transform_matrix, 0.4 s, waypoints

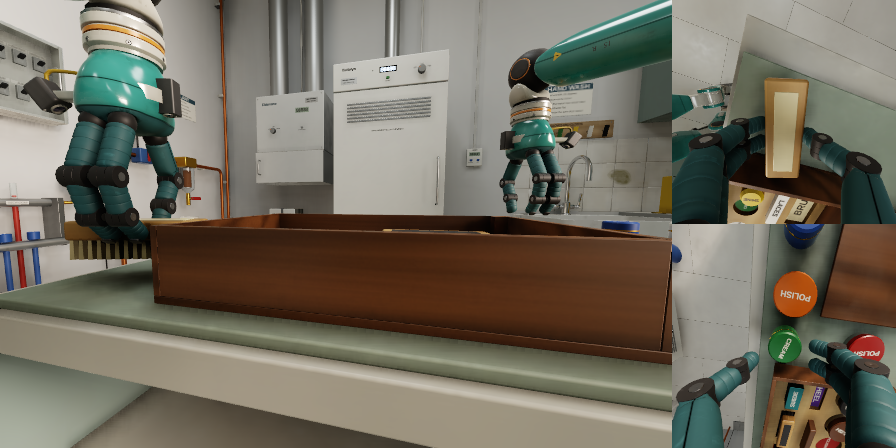R 605 -424 938, 0 0 -100, -98 19 0, 54, tips 0 -36 146, 12 35 147, -12 35 147. L 462 142 924, 4 -1 -100, 100 -9 4, 35, tips 0 26 145, 12 -26 146, -12 -25 147. Base. Camera 183 -13 944, 99 -14 -9, -14 -99 0
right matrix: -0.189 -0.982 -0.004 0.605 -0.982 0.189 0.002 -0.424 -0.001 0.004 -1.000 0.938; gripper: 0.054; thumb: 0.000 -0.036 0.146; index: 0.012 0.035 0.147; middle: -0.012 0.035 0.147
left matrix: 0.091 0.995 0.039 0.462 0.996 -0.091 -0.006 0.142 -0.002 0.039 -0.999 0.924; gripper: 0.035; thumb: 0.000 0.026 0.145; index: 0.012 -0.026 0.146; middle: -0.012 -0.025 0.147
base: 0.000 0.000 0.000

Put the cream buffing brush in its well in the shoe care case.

right gripper: 0.055; index: 0.012 0.036 0.147
left matrix: 0.141 0.989 0.052 0.466 0.990 -0.141 -0.011 0.110 -0.004 0.053 -0.999 0.974; gripper: 0.020; thumb: 0.000 0.013 0.141; index: 0.012 -0.016 0.144; middle: -0.012 -0.014 0.144
